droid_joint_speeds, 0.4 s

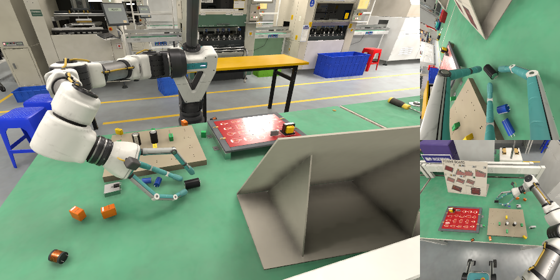R joints 118 48 -93 68 143 -79 105, 762 -193 11, -2 79 -62, 2 -62 -79, 46, tips 0 -30 200, 25 15 200, -25 14 200. Torso joints 115. Base. Camera 1186 -255 398, -81 26 -53, 30 95 0

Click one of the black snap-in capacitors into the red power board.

[-0.01, -0.01, -0.02, 0.04, 0.01, 0.05, 0.00, 0.74, 0.000, 0.000, 0.000, 0.000, 0.000, 0.000, 0.000, 0.000, 0.000, 0.000, 0.000, 0.000, 0.000]
